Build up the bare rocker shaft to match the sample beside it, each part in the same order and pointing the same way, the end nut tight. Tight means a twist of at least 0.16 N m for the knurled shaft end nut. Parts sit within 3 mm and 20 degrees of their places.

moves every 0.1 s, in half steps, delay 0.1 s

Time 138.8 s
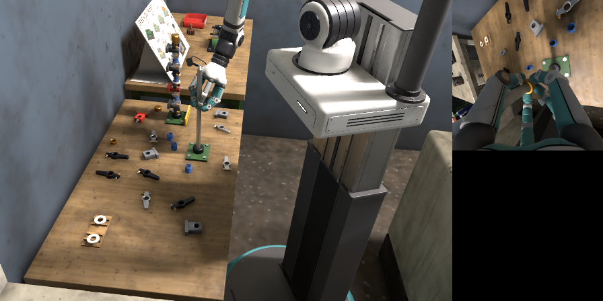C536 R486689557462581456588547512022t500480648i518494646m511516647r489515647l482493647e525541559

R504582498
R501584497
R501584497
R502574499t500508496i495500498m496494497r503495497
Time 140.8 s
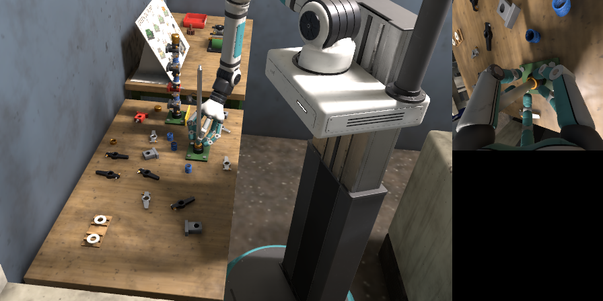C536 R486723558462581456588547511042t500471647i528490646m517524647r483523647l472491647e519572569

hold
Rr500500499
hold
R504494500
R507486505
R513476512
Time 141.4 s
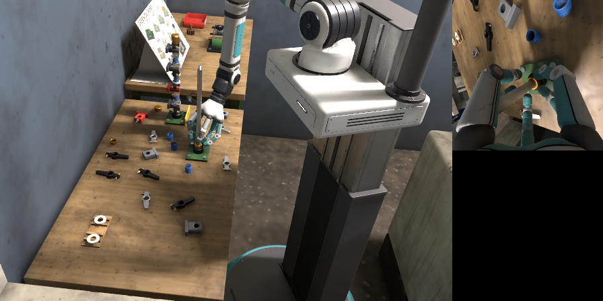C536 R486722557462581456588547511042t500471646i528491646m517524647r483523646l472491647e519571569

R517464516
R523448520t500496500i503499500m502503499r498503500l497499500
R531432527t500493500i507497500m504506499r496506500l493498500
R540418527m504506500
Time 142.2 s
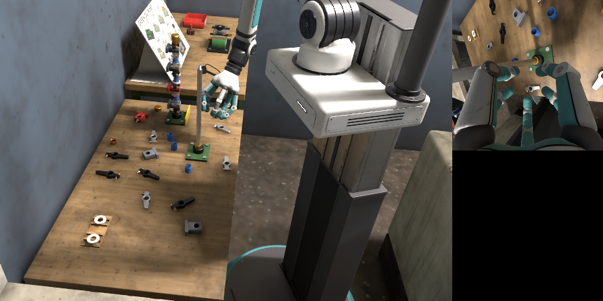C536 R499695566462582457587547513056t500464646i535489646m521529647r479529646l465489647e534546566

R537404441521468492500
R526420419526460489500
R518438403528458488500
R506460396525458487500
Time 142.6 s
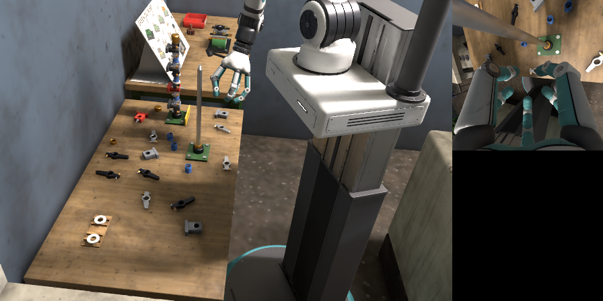C536 R508675555475590464584539537056t500464646i535488646m521530647r479529646l465489647e538522548

R494482395521460485500
R486498402519462484500
R478510412519464484500
R473516420517466485500
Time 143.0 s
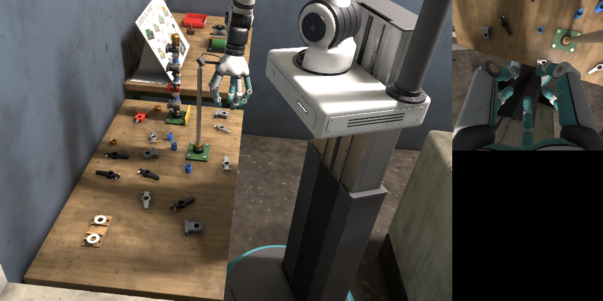C536 R508670533494597476572521567056t500464646i535488646m521530647r479529646l465489647e532512527

R471522421516466483500
R469530421516466483500
R467536422515466486500
R458546422509464491500
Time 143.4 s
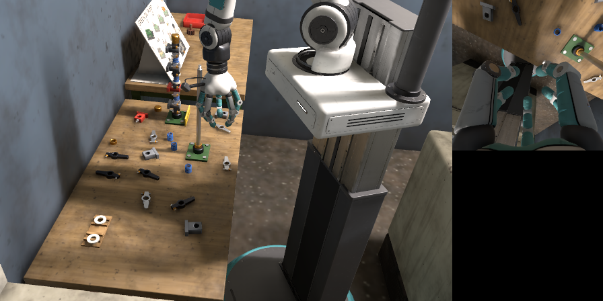C536 R502676516512599490553502585056t500464646i535488646m521530647r479529646l465489647e518515513

R452556423503460496500
R448566428499458503500
R444570434496458509500
R442576439496458513500
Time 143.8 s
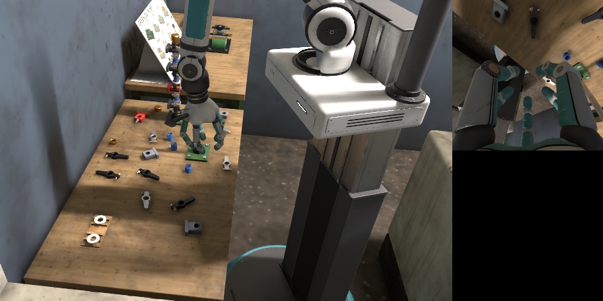C536 R492688499517598500525496597056t500464646i535488646m521530647r479529646l465489647e501526498

R443582446495456516500
R448584459495458516500
R453582474495464516500
R464566487496472513500
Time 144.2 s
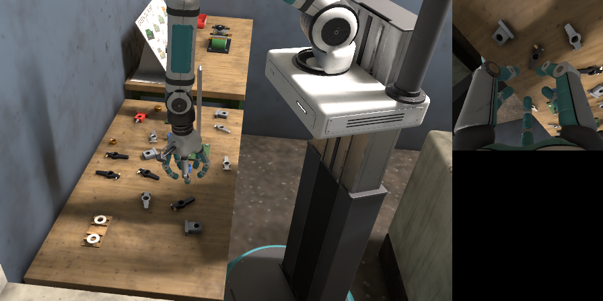C536 R479706487508600501493499600056t500464646i535488646m521530647r479529646l465489647e489542488

R478548496498480510500
R487528502499488507500
R495512503
R499502503499498503500
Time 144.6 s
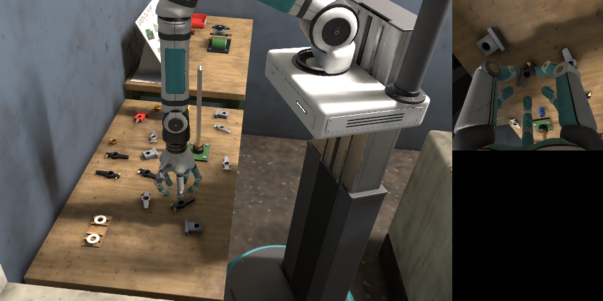C536 R473717485501600500476500597056t500464646i535488646m521530647r479529646l465489647e483553486

hold
hold
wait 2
R502500504
R503500505
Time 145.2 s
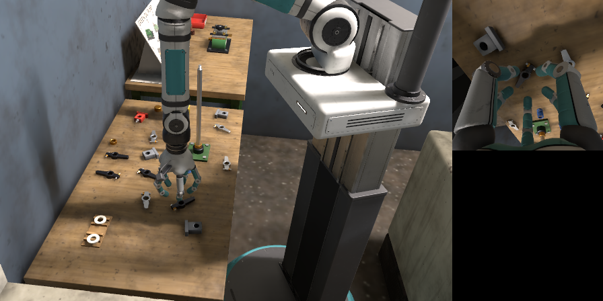C536 R473718485500600500475500597056t500464646i535488646m521530647r479529646l465489647e483554486

hold
hold
R502518504
R503540505
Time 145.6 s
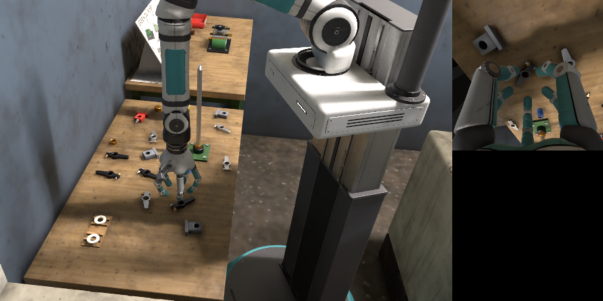C536 R473718485500600500475500597056t500464646i535488646m521530647r479529646l465489647e483554486

R503550505
R502550504500500500500
R504544503
R503536501
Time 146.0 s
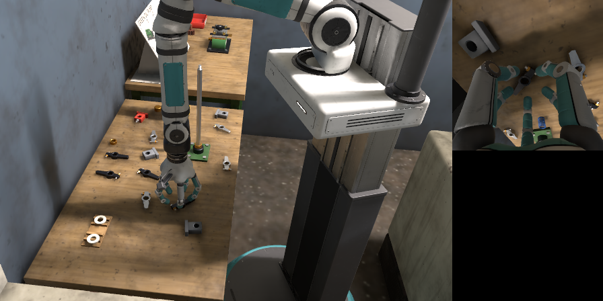C536 R473728486500600500475500597056t500464646i535488646m521530647r479529646l465489647e480564487

R502524499
R502514499
hold
R501500502
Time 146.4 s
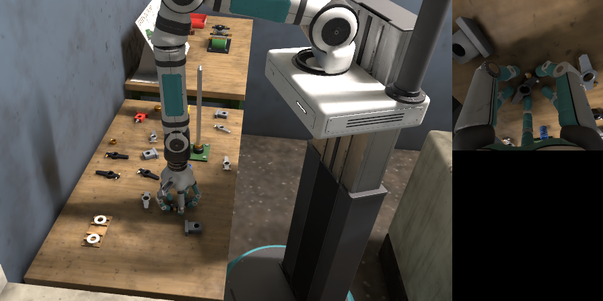C536 R474734486500600500475500597056t500464646i535488646m521530647r479529646l465489647e478570486

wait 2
Rt500501500i499501500m499498500r500499500l502500500
Rt500505500i496502500m497496500r502496500l505501500
Rm497496500
Rt500505500i496501500m497496500r503497500l505502500
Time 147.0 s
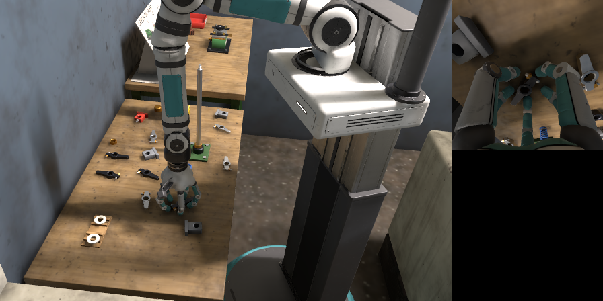C536 R473734486500600500475500597051t500467646i533490646m520527647r480527646l468489647e478570487

Rt500505500i495501500m497496500r503497500l505502500
Rt500505500m497496500r503497500l505502500
Rt500505500i495501500m497496500r503496500l505502500
Rt500505500i501500500m497495500r502496500l505502500
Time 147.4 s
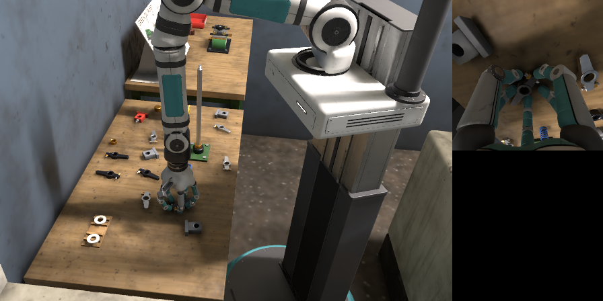C536 R473734486500600500475500597040t500473646i529491647m516523647r483524646l473491647e478570487

Rt500505500m497495500r503496500l500500499
Rt500505500m497495500r499500500l500500499
R501500502t500505500m497495500r499501500
Rt500505500m497495500
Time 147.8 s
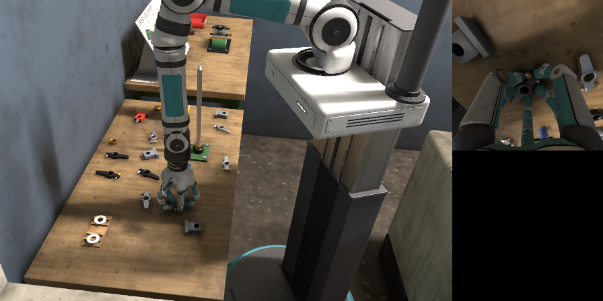C536 R473734486500600500475500597030t500479647i530490647m513517647r484522647l473491647e478570487

Rt500505500m496495500
Rt500505500m496495500
Rt500505500m496495500
Rt500502499i497501499m498497498r502497499l503501499
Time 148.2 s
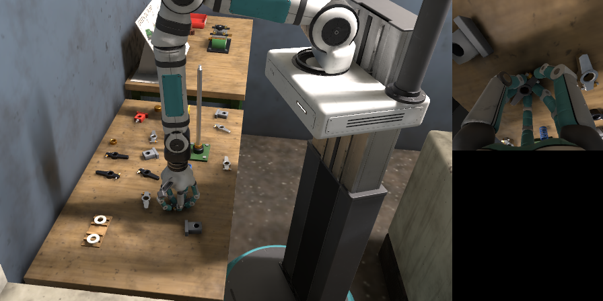C536 R473734486500600500475500597024t500484647i530490647m509513648r483523647l473491647e478570487

Rt500505497i491503497m495493495r505493497l508503497
Rt500509494i487504495m492489491r508489494l513504494
Rt500510494i487504495m491488491r508489494l513504494
hold
Rt500509495i488504495m492488492
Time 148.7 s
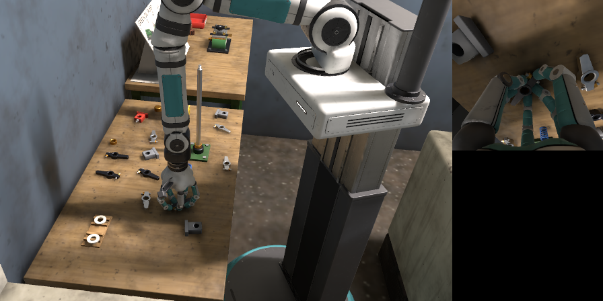C536 R474734486500600500475500597020t500485646i528491646m508512647r485521646l475492646e478570487

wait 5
R501486502t500508495i489503495m493489492r506490495l511504495
R501470502t500507496i490503496m494489493r505491496l510504496
R496450509i491503496m495490493r505492496l509504496
R488432520500498500500m495490494
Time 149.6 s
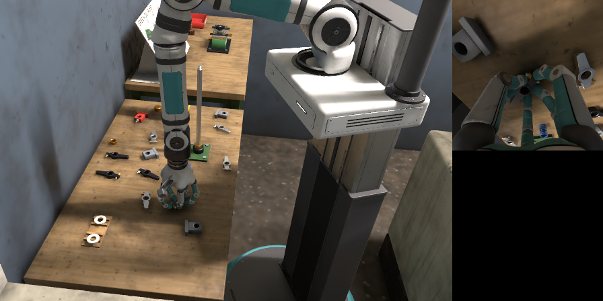C536 R474731486500600500475500597021t500485646i528491646m508512646r485521646l475492646e479567487

R480416535500490500500t500506497i492502497
R475404548500482500500m495491495r504493497l508504497
R474398556500478500500
R476398555499474498500
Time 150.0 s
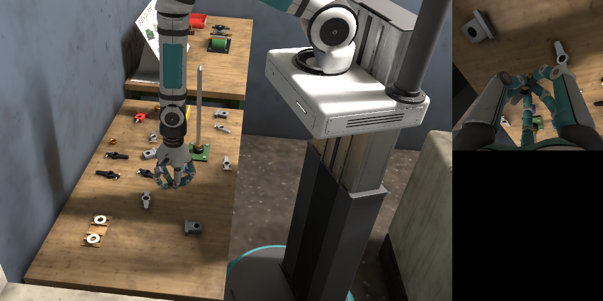C536 R469714493500600500468500595021t500485646i528491646m509512646r485521646l475492646e484551493

R481398555499472498500
R486400556502472499500l508503496
R490402559502472499500
R492404564500472500500
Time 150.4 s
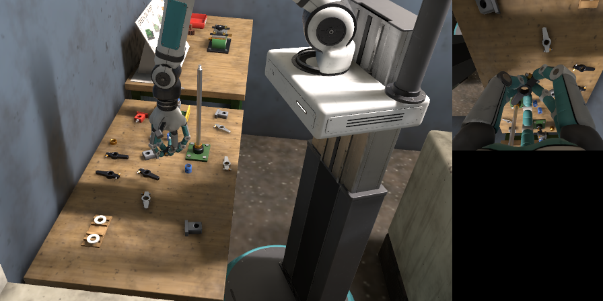C536 R465692505500600500450500586021t500485646i528491646m509512647r485521646l475492646e496532502

R496404567500474500500
R499406568502474499500
R504408570502472499500
R508410574502472499500
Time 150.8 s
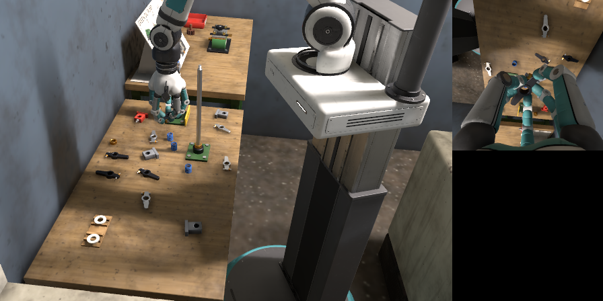C536 R463671519500600500433500574021t500485646i528491646m509512647r485521646l475492646e511519508

R517412579500472500500
R525416581500472500500
R538426584501472497500
R549440583501472497500
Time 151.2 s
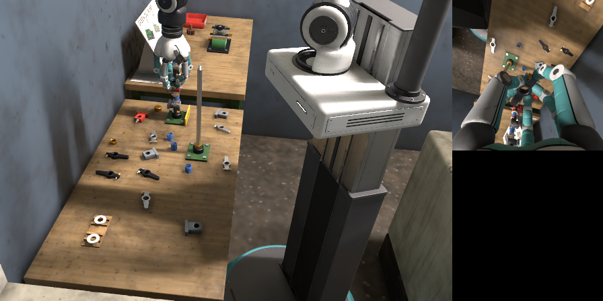C536 R467652536499600499419500558021t500485646i528491646m509512647r485521646l475492646e526510511

R559460573502476499500
R566478560502478499500
R559496537502482499500
R547508517502488499500i493504497m496491495r503493497
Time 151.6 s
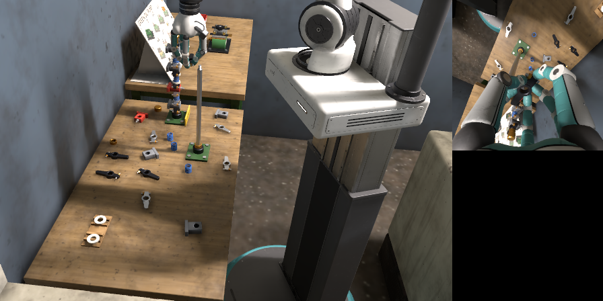C536 R479643552500600500409500541021t500485646i528491646m509512647r485521646l475492646e537506513

R527510504
R510506502500498500500
hold
R502498499
